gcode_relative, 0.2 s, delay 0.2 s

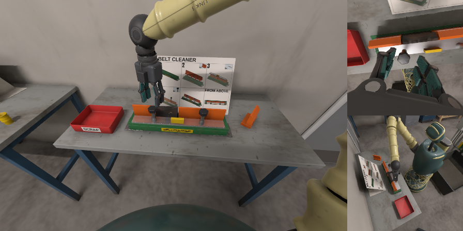R 582 33 986, 0 0 -100, -57 -82 0, 55. Camera 134 -9 1286, 74 -7 -67, -10 -99 0

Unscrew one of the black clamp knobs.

G91 G1 X-1.6 Y0.8 Z-14.4 A0.0 B0.1 C0.5 S54.4
